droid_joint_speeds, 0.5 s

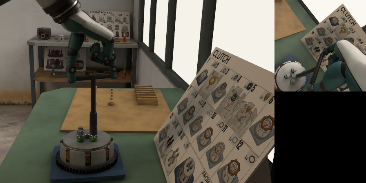R joints 30 23 89 36 -84 -19, 568 -336 1019, 2 1 -100, 93 36 2, 52, tips 16 1 125, 15 92 126, 7 45 62, -10 43 56, -22 42 51. Torso joints 456. Base. Camera 572 -1003 1175, 13 95 -28, 99 -12 4

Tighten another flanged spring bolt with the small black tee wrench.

[0.11, 0.06, -0.15, 0.39, -0.15, -1.10, 0.30, 0.000, -0.029, -0.003, -0.001, 0.026, -0.003, 0.000, -0.003, 0.017, 0.000, -0.004, 0.012, 0.000, -0.002, 0.008, 0.000, 0.000, 0.000, 0.000]
